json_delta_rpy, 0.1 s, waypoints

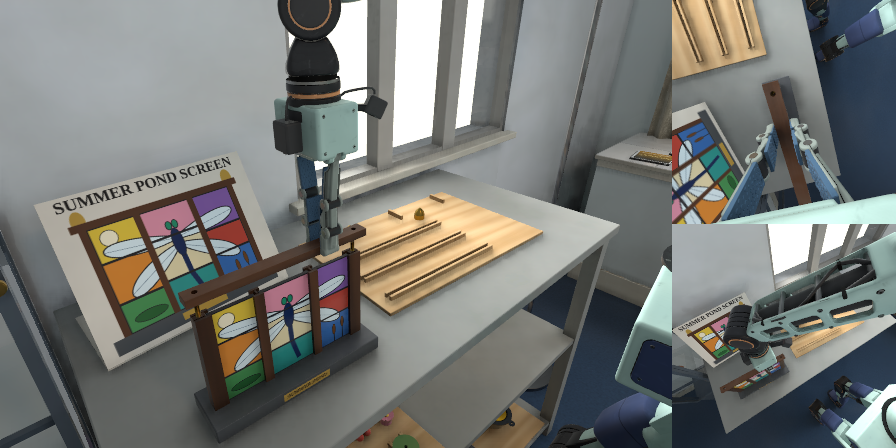R 455 235 226, -1 0 -100, -99 15 1, 21. Base. Camera 83 585 504, 62 -63 -46, -72 -69 -3

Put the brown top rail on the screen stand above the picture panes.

{"arm": {"position": {"x": 1.3, "y": -0.6, "z": -0.5}, "rotation": {"roll": 0.0, "pitch": -0.2, "yaw": -0.1}, "grip": 0.00}, "base": {"forward": 0.3, "left": 0.0, "turn_left": 0.0}}
